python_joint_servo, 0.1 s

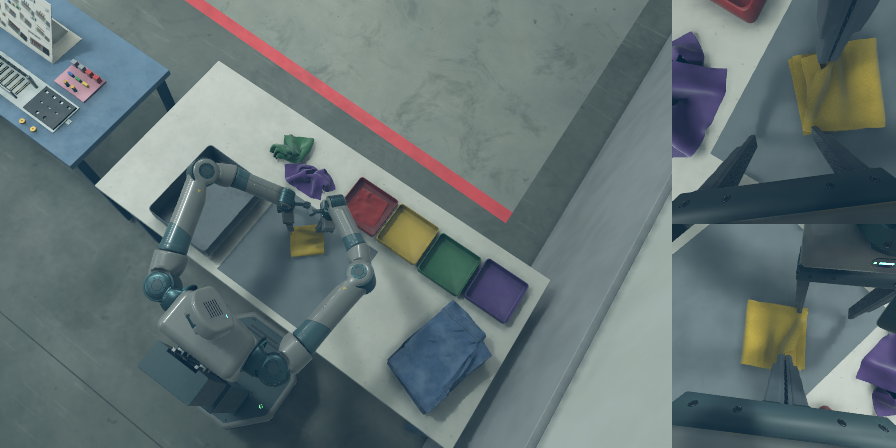R joints 91 12 -108 69 113 -73 -77, 662 -6 867, -19 16 -97, 78 62 -5, 2. L joints 99 24 -123 94 92 -58 17, 645 134 827, 7 -1 -100, -78 -62 -5, 100. Torso joints 694. Base. Camera 41 -405 2976, 31 16 -94, 57 -82 5
right.servo_j([1.594, 0.209, -1.883, 1.202, 1.967, -1.276, -1.338])
right.gripper.move(0.002)
left.servo_j([1.725, 0.419, -2.155, 1.640, 1.611, -1.009, 0.291])
left.gripper.move(0.100)
torso.move(0.694)
base.move(0.000, 0.000, 0.000)

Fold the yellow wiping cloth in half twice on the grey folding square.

right.servo_j([1.591, 0.239, -1.875, 1.246, 1.957, -1.239, -1.332])
left.servo_j([1.728, 0.418, -2.153, 1.642, 1.613, -1.012, 0.292])
